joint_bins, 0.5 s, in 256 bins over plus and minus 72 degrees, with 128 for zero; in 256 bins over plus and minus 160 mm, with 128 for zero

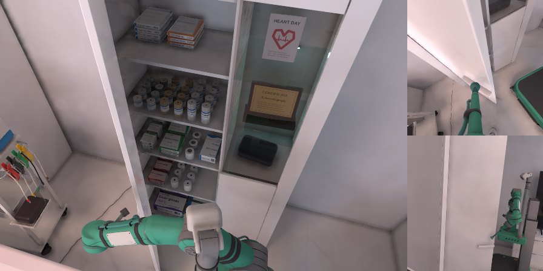R joints -95 17 20 87 -66 82 -69, 208 536 837, 63 -4 -77, -28 -95 -17, 40. Torso joints 381. Camera -278 129 1995, 66 17 -73, 27 -96 3

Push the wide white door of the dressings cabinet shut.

137 110 134 149 122 121 134 255 128
